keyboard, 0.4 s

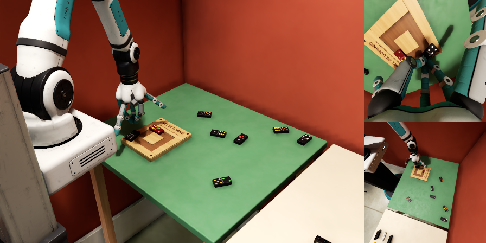R -194 678 1101, 0 100 0, -75 0 66, 3, tips 0 -7 147, 113 -36 129, 6 7 149, -7 9 148, -113 -36 129. Base. Camera 1535, -2 53 85, 100 3 0

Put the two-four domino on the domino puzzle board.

> z78 thumb 0 -59 7 middle 38 52 6 ring -32 44 8
